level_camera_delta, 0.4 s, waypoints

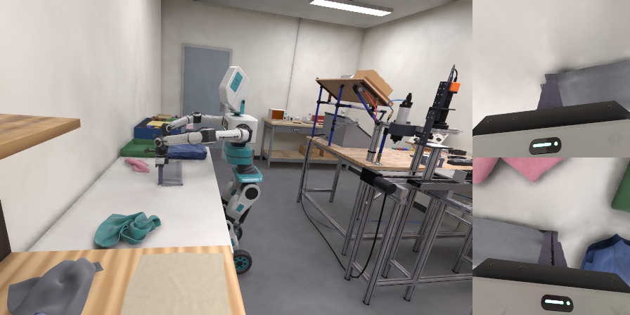R -494 608 1771, 0 100 -1, -21 1 98, 3. L -417 616 1379, -1 100 1, -17 -1 99, 0. Base. Camera 1455, 3 29 96, 100 -9 0

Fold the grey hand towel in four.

R498501506501500500499 L501503499500500499503 B500500500
